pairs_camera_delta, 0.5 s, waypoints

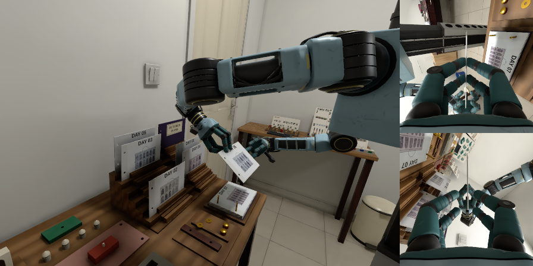R 211 72 804, -61 7 -79, 56 -66 -50, 24, tips 19 -20 131, 19 20 131, -19 20 131, -19 -20 131. L 93 58 683, 65 72 -23, -56 66 50, 0, tips 18 5 129, 19 -6 130, -19 -6 130, -19 5 130. Base. Camera 454, 8 -96 -28

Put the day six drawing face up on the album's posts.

R: position x=-28 y=+2 z=-39 rotation rx=-0.1 ry=+0.4 rz=+0.0 grip=+1 index index_x=+0 index_y=+0 index_z=+0 middle middle_x=+0 middle_y=+0 middle_z=+0 ring ring_x=+0 ring_y=+0 ring_z=+0 | L: position x=+0 y=+0 z=+0 grip=+1 thumb thumb_x=+0 thumb_y=-26 thumb_z=-18 index index_x=+0 index_y=+40 index_z=-36 middle middle_x=+0 middle_y=+40 middle_z=-36 ring ring_x=+0 ring_y=-39 ring_z=-36 | base forward=+0 left=+0 turn_left=+0.0
